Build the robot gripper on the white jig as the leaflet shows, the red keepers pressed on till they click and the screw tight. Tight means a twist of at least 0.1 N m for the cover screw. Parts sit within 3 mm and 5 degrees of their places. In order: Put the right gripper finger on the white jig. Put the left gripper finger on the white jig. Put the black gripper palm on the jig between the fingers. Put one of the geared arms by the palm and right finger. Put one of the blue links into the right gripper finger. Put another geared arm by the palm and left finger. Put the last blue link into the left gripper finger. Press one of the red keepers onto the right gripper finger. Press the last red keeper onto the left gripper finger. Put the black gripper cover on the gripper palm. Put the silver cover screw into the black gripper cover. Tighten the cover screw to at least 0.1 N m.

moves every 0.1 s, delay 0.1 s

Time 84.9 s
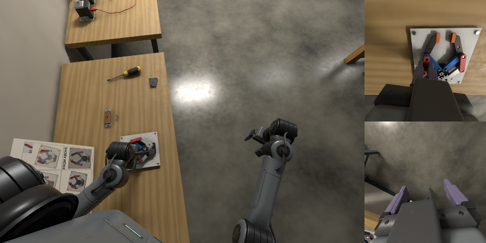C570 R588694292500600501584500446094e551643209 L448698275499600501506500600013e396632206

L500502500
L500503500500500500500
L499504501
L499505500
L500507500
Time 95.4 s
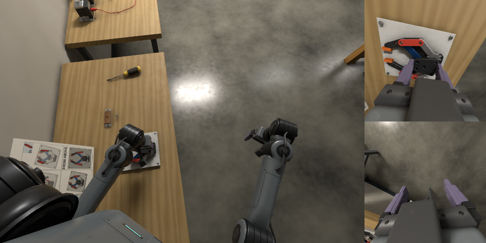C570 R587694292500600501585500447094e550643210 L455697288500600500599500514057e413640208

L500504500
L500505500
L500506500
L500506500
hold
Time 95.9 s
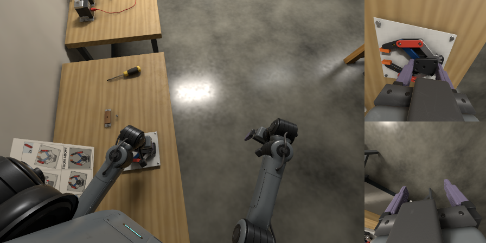C570 R587694292500600501585500447094e550643210 L456699288500600501599500514057e412640208

hold
L500502500500500500514
L500502500500500500507
hold
hold
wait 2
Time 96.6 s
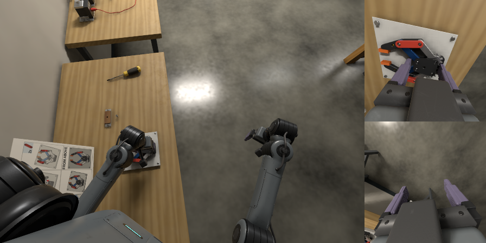C570 R587694292500600501585500447094e550643210 L455700288500600501599500514070e412640208

hold
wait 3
L499490501500499500500
L496482504500497500500
L486485515500491500500
L475491528500483500473
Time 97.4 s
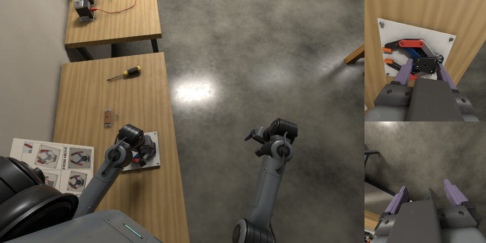C570 R587694292500600501585500447094e550643210 L455696289500600501599500516064e413640208

L466496537500474500500
L461500542500467500500
L459500543500462500500
L458499543500459501500
L458499544500460501500
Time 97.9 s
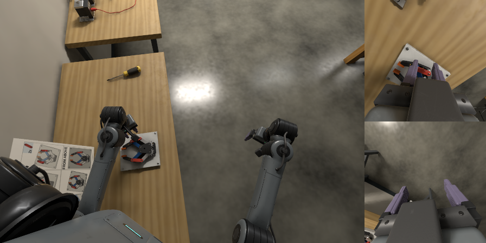C570 R587694292500600501585500447094e550643210 L437694309501600501577499563037e425646219

L459499543500464501500
L464499539500471501500
L470500532500479501500
L480504521501488500500
L490508511501495500500
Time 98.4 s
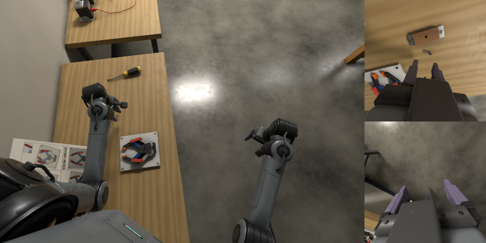C570 R587694292500600501585501447094e550643209 L416694330499600500527500596037e424650242

L497506504500498501500
hold
L499500500
hold
hold
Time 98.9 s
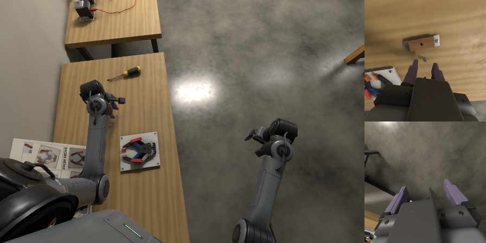C570 R587694292500600501585500447094e550643210 L413696333499600500522500597037e424650245

hold
L500508500500500500486
L500516500
L500519500
L499516500
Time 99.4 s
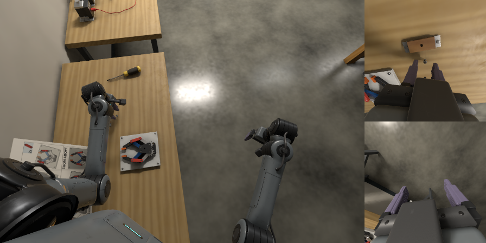C570 R587694292500600501585500447094e550643210 L413700333499600500522500597037e426650245

L500509500
hold
L500500500
hold
hold
hold
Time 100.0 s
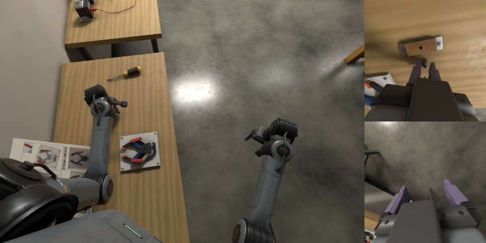C570 R587694292500600501585500447094e550643210 L413704333499600500522500597023e427650245

L500501499
L501501499500500500477
hold
hold
hold
hold
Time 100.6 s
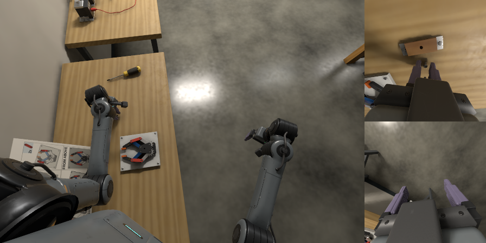C570 R587694292500600501585500447094e550643210 L413704333499600500522500597021e427650244

hold
hold
hold
L501490499500499500500
L503480497500496500500
L510475488500489500500
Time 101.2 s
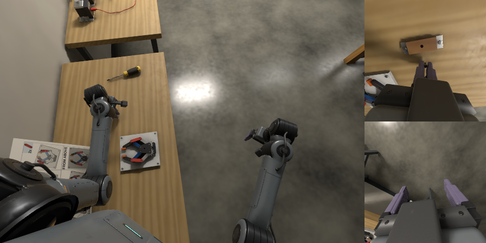C570 R587694292500600501585500447094e550643210 L414701333499600500521500598009e427650244

L520475477500482499500
L531482466500474499500e485496469
L538490459499467500500e480493466
L541496456499463500500e474491468
L542499455500461499500e470489473
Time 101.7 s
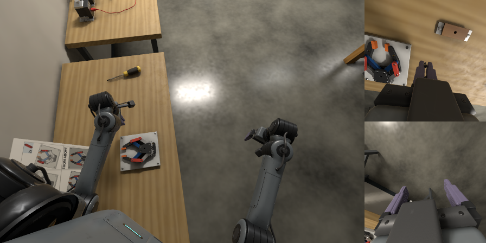C570 R588694292500600501584500446094e551643209 L430692317498600500476499597009e418648232

L542500455500461499500e468488481
L541500456500464499500e466487491
L537500460499472499500e469489500
L531501466499479499500e477491505
L521505478500487500500e488495503
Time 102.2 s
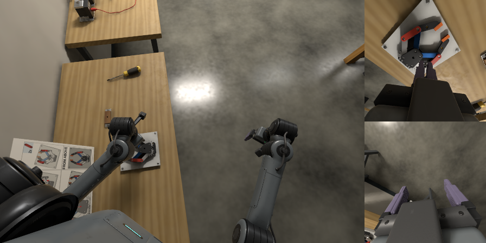C570 R587694292500600501585500447094e550643210 L450691293499600500423500564009e399641224

L512507488500494500500e498499499
L505506495e502501498
hold
L500500500500500500500
hold
hold
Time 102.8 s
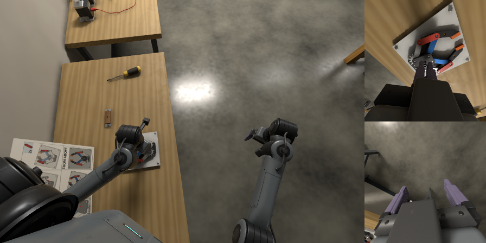C570 R588694292500600501584500446094e551643209 L456694289499600499418500557009e397641226

L500502501
L500503502
L500504501
L500504501
L500504500
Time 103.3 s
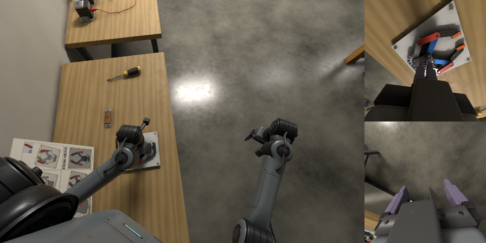C570 R588694292500600501584500446094e551643209 L456695289499600499418500557009e398641225

L500504500
L500505500
L500504500
L500502500
L500501501
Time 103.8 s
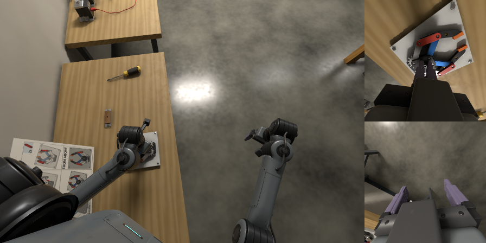C570 R587694292500600501585500447094e550643210 L454697288499600499418500557009e399641223

hold
hold
L500501501500524500500
L500501501500549500500
L500501500501557500500
L500502500501558500500
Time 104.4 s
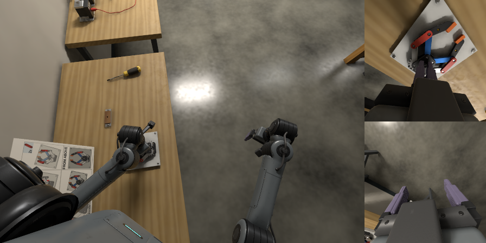C570 R588694292500600501584500446094e551643209 L456697289499600499443500582009e402641221

L500502500500558500500
L500502500500559500500
L500502500500559500500
L500502500500558500500
L500502500500558500500
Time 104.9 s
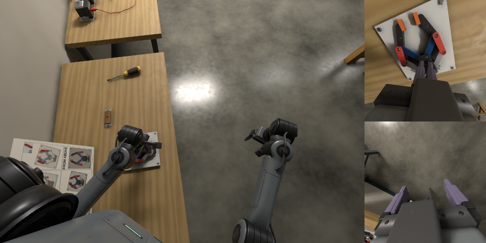C570 R588694292500600501584500446094e551643209 L456697289499600501547500588009e407641213

L500502500500559500500
L500502500500559500500
L500502500500558500500
L500502500500558500500
L500502500500558500500e519501494
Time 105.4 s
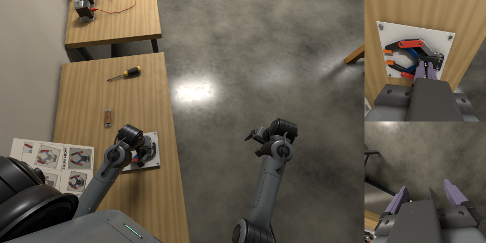C570 R588694292500600501584500446094e551643209 L456697289500600501600500498009e415640208

L500502500500558500500
L499502500500559500500
L499502500500559500500
L500502500500554500515e504500500
L500502500500534500508
